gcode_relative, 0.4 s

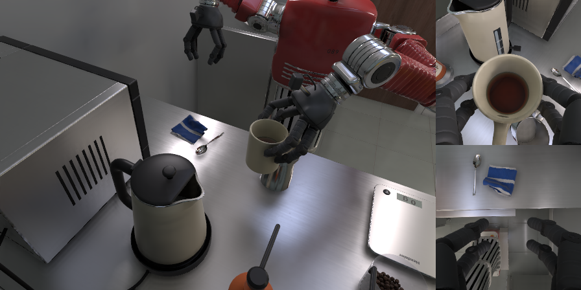R 438 -297 191, 29 4 -96, 0 -100 -4, 53, tips 19 -34 147, 18 35 147, -18 35 147, -18 -35 147. L 726 20 207, 41 -54 -73, -80 -60 0, 68, tips 19 41 146, 18 -43 146, -18 -41 146, -18 40 146. Camera 1174 105 609, -66 -30 -69, -45 89 4

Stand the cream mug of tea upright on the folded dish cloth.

T1 G91 G1 X0.0 Y0.0 Z0.0 A0.0 B0.0 C0.0 S53.5
T2 G91 G1 X-41.8 Y-83.0 Z0.2 A0.1 B0.0 C-2.0 S53.1
